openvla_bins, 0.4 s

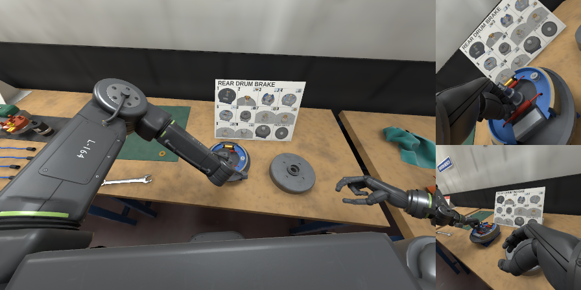R 361 142 417, -76 45 47, -12 -81 58, 19, tips 12 23 104, 20 55 105, 6 55 105, -8 33 56, -18 33 50. L 30 75 629, 0 47 88, -10 88 -47, 0, tips 11 -45 101, 17 -41 105, 4 -33 100, -8 -34 49, -18 -34 44. Base. Head -3 54. Camera 643, 0 -58 -81

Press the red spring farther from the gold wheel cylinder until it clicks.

128 128 128 128 128 128 62 128 128 128 128 128 128 128 128 128 128 128 128 128 128 128 128 131 130 128 128 128 2 128 128 128 128 129 128 128 128 128 128 127 127 128 128 128 128 128 128 128 128
